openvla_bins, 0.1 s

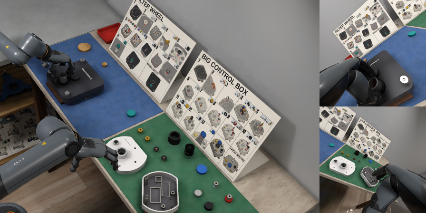R -202 172 1333, -8 70 71, 93 -20 30, 96, tips 17 -13 122, 29 106 123, 6 107 125, -18 107 121. L -399 -127 1811, -8 70 71, -77 41 -49, 42, tips 17 -17 124, 26 -76 124, 6 -76 124, -13 -40 66. Base. Camera 2180, 8 -70 -71

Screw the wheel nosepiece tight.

128 128 128 128 128 128 255 128 128 128 128 128 128 128 128 128 128 128 128 128 128 128 128 128 128 87 128 123 128 127 133 128 128 133 128 128 128 128 128 128 128
